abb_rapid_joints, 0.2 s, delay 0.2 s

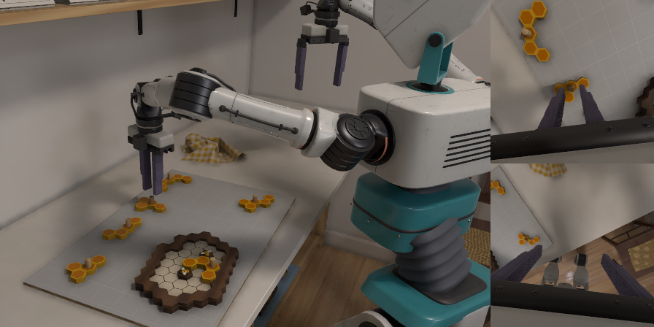R joints 116 4 -78 66 -70 112 -110, 441 10 328, 0 0 -100, 0 -100 0, 128. L joints -55 119 37 76 112 -74 -64, 481 503 69, -1 0 -100, -93 -38 1, 32. Torso joints 280. Base. Camera -579 840 650, 78 -46 -41, -48 -87 5
T_ROB_R: MoveAbsJ [116.3,3.5,-77.5,66.2,-70.1,112.4,-110.4], vmax, fine, tool0;
T_ROB_R: g_MoveTo 128.0;
T_ROB_L: MoveAbsJ [-55.1,119.4,36.6,75.5,112.4,-74.3,-64.0], vmax, fine, tool0;
T_ROB_L: g_MoveTo 31.6;
Set_torso [280.1];
Set_base [0.0,0.0,0.0];

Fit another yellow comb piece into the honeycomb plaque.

T_ROB_R: MoveAbsJ [116.4,3.5,-77.5,66.1,-70.1,112.4,-110.5], vmax, fine, tool0;
T_ROB_L: MoveAbsJ [-55.1,119.6,35.4,75.6,112.8,-72.7,-64.3], vmax, fine, tool0;
